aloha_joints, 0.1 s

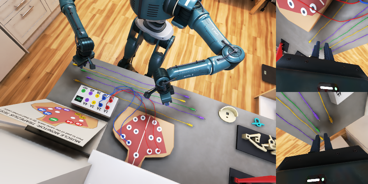R joints 90 23 -104 87 74 -89 -18, 523 -147 899, 17 -32 -93, 98 -6 20, 15. L joints 94 63 -103 107 74 -98 -3, 429 387 933, -3 39 -92, -73 -64 -24, 16. Torso joints 395. Base. Camera 747 370 1632, -36 -18 -92, -58 81 6
[1.634, 1.099, -1.794, 1.863, 1.286, -1.705, -0.044, 0.14, 1.574, 0.405, -1.818, 1.525, 1.288, -1.550, -0.317, 0.13, 0.395, 0.000, 0.000, 0.000]

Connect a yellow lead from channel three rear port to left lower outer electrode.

[1.618, 1.116, -1.844, 1.921, 1.250, -1.776, -0.101, 0.14, 1.582, 0.395, -1.879, 1.528, 1.262, -1.603, -0.380, 0.13, 0.396, 0.000, 0.000, 0.000]
